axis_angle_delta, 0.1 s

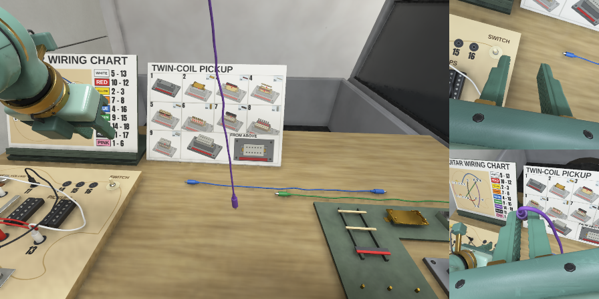R 517 -40 494, 89 15 -44, 17 -99 0, 10. L 595 122 216, 59 -17 -79, -27 -96 0, 32. Base. Head -14 34. Camera 193 -21 417, 80 -20 -56, -24 -97 0

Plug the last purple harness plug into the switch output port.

right position: 0.0 0.0 0.0; gripper: 0.0
left position: 0.0 0.0 0.0
base: 0.0 0.0 0.0
head: 0.1 0.0
